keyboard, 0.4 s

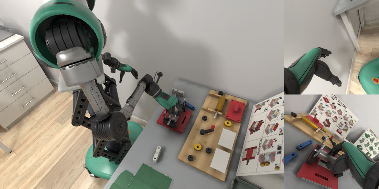R 96 744 570, 22 97 -13, 81 -26 -53, 25, tips 15 28 124, 25 67 125, 7 68 125, -10 43 56, -22 42 51. L -175 835 954, 0 100 0, -97 0 -24, 96, tips 15 12 123, 21 -106 124, 4 -106 125, -13 -107 122, -28 -104 102. Base. Camera 1579, -7 72 69, 100 9 0

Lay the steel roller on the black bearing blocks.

R> f1 z2 thumb -4 -32 13 index 2 17 5 middle 1 16 6
